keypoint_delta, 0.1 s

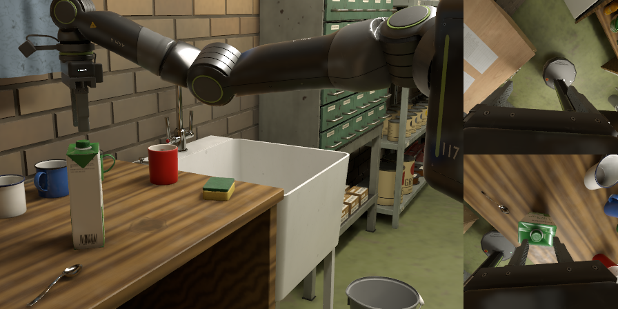R -293 209 1059, 0 100 0, -41 0 91, 48. L 210 70 263, 0 100 0, -25 0 97, 110. Camera 450, 0 25 97, 100 0 0

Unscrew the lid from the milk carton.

R502514495 L500500500500500500500500500
